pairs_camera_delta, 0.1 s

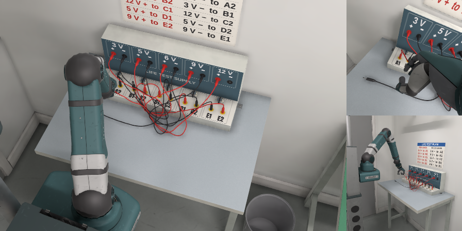R -278 -77 1728, -38 48 79, 45 -65 61, 10, tips 18 29 106, 18 65 107, 7 43 74. Base. Camera 1517, 0 -55 -83

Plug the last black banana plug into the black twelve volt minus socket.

position x=-48 y=+4 z=+11 rotation rx=+2.9 ry=-2.9 rz=-8.3 grip=+1 thumb thumb_x=+0 thumb_y=+0 thumb_z=+0 index index_x=+0 index_y=+0 index_z=+0 middle middle_x=+0 middle_y=+0 middle_z=+0 | base forward=+0 left=+0 turn_left=+0.0
